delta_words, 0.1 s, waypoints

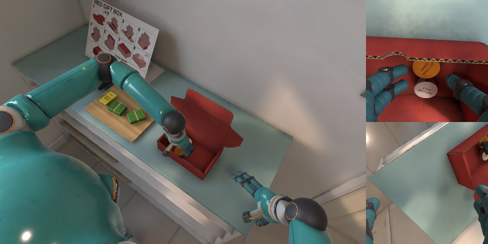R 241 657 177, -14 91 39, -41 -41 82, 126, tips 0 -75 145, 12 74 147, -12 74 147. L 38 771 407, 13 98 17, -81 0 59, 51, tips 0 35 145, 12 -34 147, -12 -33 146. Base. Camera 1645, 5 82 56, 100 -7 0

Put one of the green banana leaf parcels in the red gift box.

R right 0 tipaway 0t500500501i500500500m500500500 L left 1 up 27 away 1 tipaway 0 open 1t500500500i500500500m500500500 B500501500
